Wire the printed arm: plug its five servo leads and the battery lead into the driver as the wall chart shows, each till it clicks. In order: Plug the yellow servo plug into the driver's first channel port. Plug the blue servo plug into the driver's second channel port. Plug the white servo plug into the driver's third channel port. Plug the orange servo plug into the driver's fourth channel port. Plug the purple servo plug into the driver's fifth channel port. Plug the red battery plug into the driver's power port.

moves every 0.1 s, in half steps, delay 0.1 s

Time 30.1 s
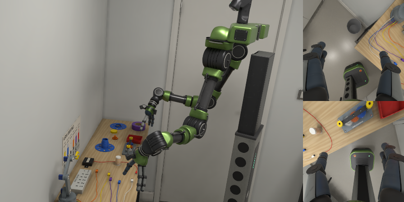C518 R511709764485599495544511589126t500425646i512574647m488574647e613655771 L497700577476596485447500585126t500575645i512426647m488426647e571653639

R502498501 L502498501
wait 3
R504498501 L504498501
hold
hold
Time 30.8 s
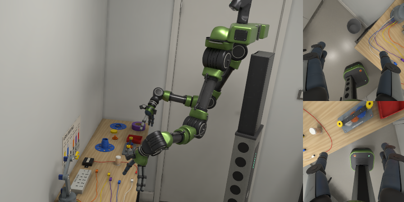C518 R511709764485599495544511589126t500425646i512574647m488574647e613655771 L497700577476596485447500585126t500575645i512426647m488426647e571653639

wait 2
R503498502 L499496504
R506494509 L484484516499504504500
R511486515t500501500 L467470530500508510500
R518478527502502501500t500504502i500497501m500497501 L444452553500514514500
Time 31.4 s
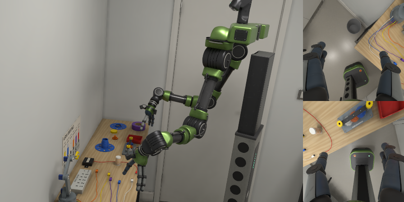C518 R511708764485599495544511589126t500425646i512574647m488574647e613655772 L496700577475596485447500585126t500575645i512426647m488426647e571653639

R524472536503504499500t500503500i500497500m500497500 L425438572502520518500
R530464545506508499500t500507502i500494502m500494502 L414426592502524521500
R534458553510512500500t500518504i500486504m500486504 L415420602504526522500
R536452557516518499500t500502499i500497499m500497499 L419418609503528524500
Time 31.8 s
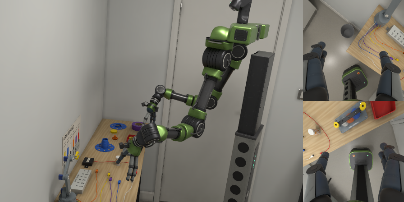C518 R514704770485599497545510589124t500430647i512570647m488570647e616656772 L484691588465593488456495590126t500575645i512426647m488426647e569654642

R539450559519524496500t500502497i500496498m500496498 L426416614503528524500
R540448562522528496500t500502496i500496497m500496497 L432416619506528523500
R540450562525532495500t500502500i500499500m500499500 L439416623507530522500
R540450562527534497500t500518502i500487502m500487502 L448416627507530522500
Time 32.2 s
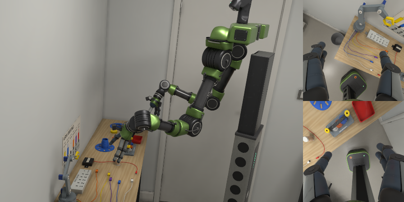C518 R520696780487599508556501583108t500437646i512562647m488562647e621658772 L470677606452588496472489595126t500575645i512426647m488426647e565654645

R540452562529536496500t500506500i500495500m500495500 L456416630507532522500
R542454563529536496500t500507499i500492499m500492499 L465416634507532522500
R540456565529534496500t500506498i500494498m500494498 L472416634507532522500
R542456566528534495500t500509497i500491499m500491499 L482418638508532520500
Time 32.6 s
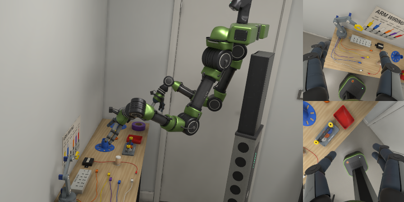C518 R526688790492596526571487569089t500447646i512553648m488553648e624659772 L461663628442581508491484598126t500575645i512426647m488426647e562654649

R542458566528534495500t500510493i500489495m500489495 L489418638510534521500
R543460568528536495500t500511488i500488490m500488490 L499418638511534520500
R543462568529536496500t500509489i500487485m500487485 L508418639509534518500
R543464568529534496500t500510490i500489488m500489488 L518420639509534518500
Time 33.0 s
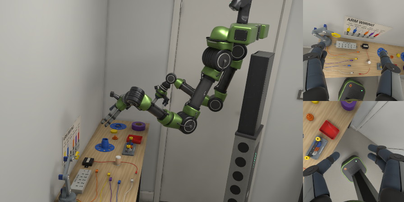C518 R533681802501591542583476551063t500460640i512540642m488540642e625659771 L458649652436573523512479597126t500575645i512426647m488426647e560654654

R543466568529534496500t500507498i500496500m500496500 L525422639509536518500
R543468571529534496500t500501497i500499498m500499498 L536422637509538518500
R543470571529534496500t500507498i500493498m500493498 L543422635509538518500
R543472571528534495500t500508498i500492496m500492496 L554424633509538518500
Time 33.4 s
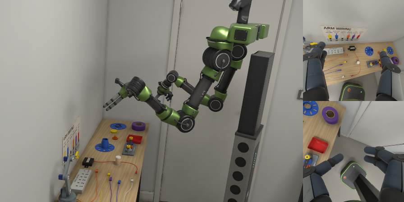C518 R540675814513583555590467528045t500469632i512531634m488531634e626659772 L461636675435565539533477592126t500575645i512426647m488426647e558654658

R545476572528536495500t500510499i500493498m500493498 L561426630510538517500
R545478575529536496500i500494500m500494500 L570428627510540517500
R545478575528534498500t500505500i500495500m500495500 L577430624510540517500
R544480574527532497500t500501500i500498500m500498500 L586430618510540517500
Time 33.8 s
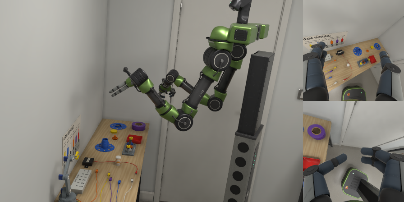C518 R547671826527573563593462504028t500478630i512523631m488523631e625659772 L470624698440557556554478581126t500575645i512426647m488426647e557654663

R544482574525530495500t500507497i500496498m500496498 L594432614510540514500
R544484574522526496500t500501500i500498500m500498500 L603436608510542514500
R545484572518522498500t500504498i500497499m500497499 L609438602510542514500
R541486567513516499500t500498501i500499501m500499501 L615442594509542516500
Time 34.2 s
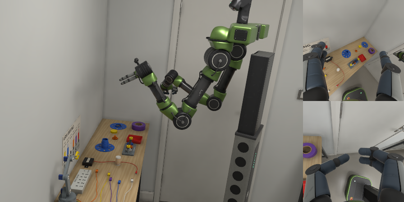C518 R554668839540563567591462482018t500483628i512519630m488519630e624659774 L485612718450548571573480565126t500575645i512426647m488426647e557654668

R538486561510510500500 L617444584509542516500
R532488549 L609454568508538513500
R525492537 L589464550506530509500
R516494523 L557478530504520505500
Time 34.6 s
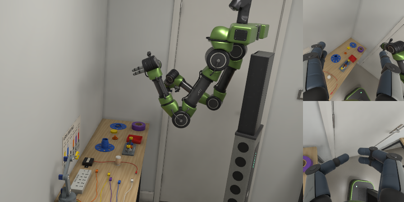C518 R560666850545558567589463473019t500482629i512518631m488518631e625659776 L504603733464541584588484546126t500575645i512426647m488426647e557654673

R509496511 L530488513
hold
hold
hold
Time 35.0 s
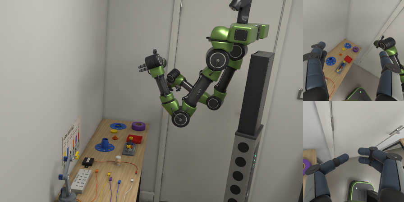C518 R562665853545558568589463472019t500481629i512518631m488518631e625659777 L511600737470539587591486538126t500575645i512426647m488426647e557654675

hold
hold
R506498499 L506498499
hold
hold
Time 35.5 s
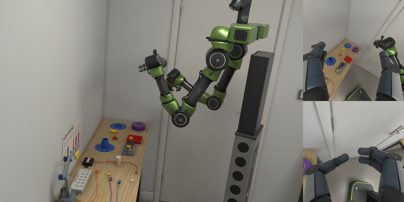C518 R562665853545558568589463472019t500481629i512518631m488518631e625659777 L511600737470539587592486538126t500575645i512426647m488426647e557654675

hold
L503498499
B500503501
B501509504
L502498497 B502516507
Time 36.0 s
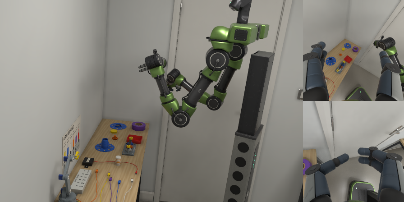C518 R562665852545558568589463473019t500481629i512518631m488518631e625659776 L511600736470539587591486538126t500575645i512426647m488426647e557654674

B502523509
B503529512
B503535515
B504540517
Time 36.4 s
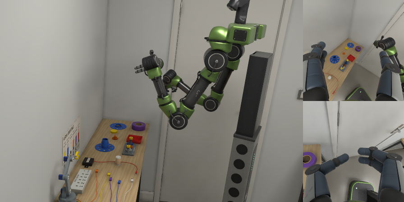C518 R551665841543558569590463476019t500481629i512518631m488518631e618659768 L504600723467539586590486541126t500575645i512426647m488426647e552654664

R502498497 B504545519
B504550521
B504554523
B505558524
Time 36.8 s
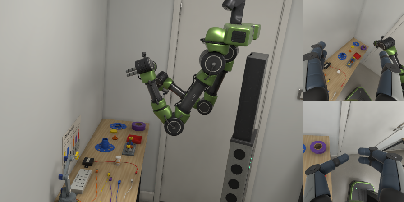C518 R533665818539558572591463481019t500481629i512518631m488518631e605659750 L492600698462539584588486546126t500575645i512426647m488426647e545654643

B505561525
B505564527
B505565528
B506566528
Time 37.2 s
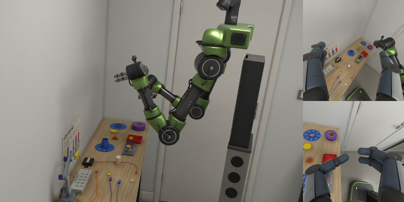C518 R510665786533558575592463488019t500481629i512518631m488518631e588659725 L479600663456539581584486553126t500575645i512426647m488426647e536654614

B506567528
B505567528
B505566528
B505565527
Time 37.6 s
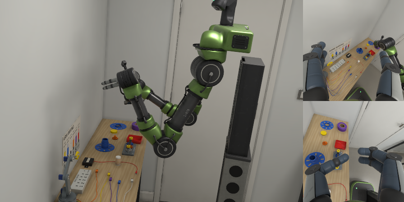C518 R489665750527558577593463496019t500481629i512518631m488518631e571659696 L468600625449539577579486560126t500575645i512426647m488426647e529654581

B505563526
B505560525
B505556524
R504500505500502500500 B505552522
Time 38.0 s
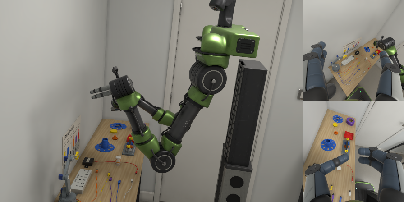C518 R472665715520558579593463503019t500481629i512518631m488518631e558659667 L461600588443539573574485566126t500575645i512426647m488426647e526654549

R504500505 B504548520
B504544518
B503538516
B503532514
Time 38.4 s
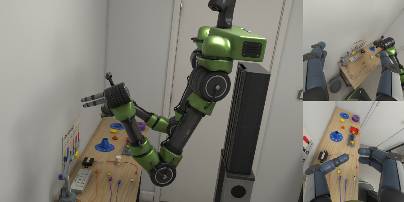C518 R461665688517557580592462508019t500481629i512518631m488518631e549659645 L458600561439539569570485570126t500575645i512426647m488426647e524654525

B502526511
B502520508
B501513506
B501507503
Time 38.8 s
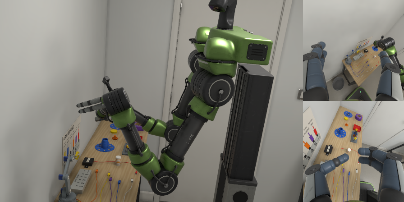C518 R456665673514557581592463511019t500481629i512518631m488518631e545659632 L457600547437539567568485572126t500575645i512426647m488426647e524654511

hold
hold
hold
hold
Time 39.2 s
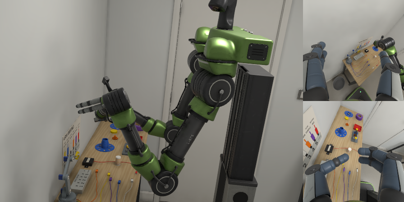C518 R455665673514558581592463511019t500481629i512518631m488518631e544659630 L457600546437539567568486572126t500575645i512426647m488426647e524654509

hold
hold
R503500499 L503502499
R502506501e497508501 L502506501e500508500
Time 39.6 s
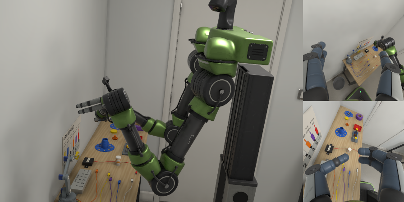C518 R455665672514557581592463511019t500481629i512518631m488518631e544659630 L457600546437539567568486572126t500575645i512426647m488426647e524654509

R503516502e497516501 L503514502e497516501
R503526502e497526501 L503524502e497526501
R502534501e497536501 L504534501e497536501
R503542499e497544501 L503542499e497544501
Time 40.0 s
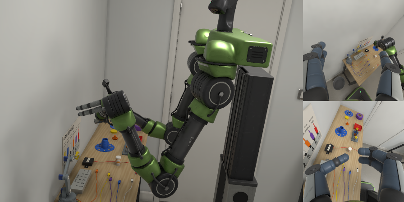C518 R455668673514558581592463511019t500481629i512518631m488518631e544661630 L457603546437539567568486572126t500575645i512426647m488426647e524656509

R503552499e498550499 L503552499e502552501
R503560499e500554500 L503560499e506556502
R503564499e500554500 L503562499e508558503
R502560501e500554500 L503560502e506556502
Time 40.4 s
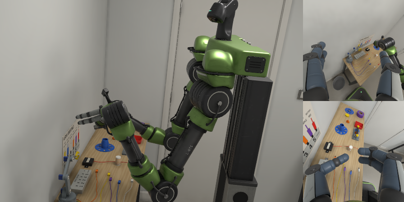C518 R455677673514558581592463511019t500481629i512518631m488518631e544669630 L457612546437539567568486572126t500575645i512426647m488426647e525664509

R502556501e500552500 L503556502e502554501
R502552501e497552501 L502554501e500552500
R503552499e498552499 L503552499e500552500
R503550499e497552501 L503550499e497552501
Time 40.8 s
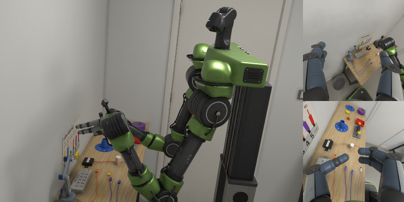C518 R455686673514558581592463511019t500481629i512518631m488518631e545678630 L457621546437539567568486572126t500575645i512426647m488426647e526673509

R503552499e497552501 L503552499e498552499
R502550501e497552501 L503550499e497552501
R502550501e497552501 L502550501e497552501
R502552501e497552501 L503552502e499552502
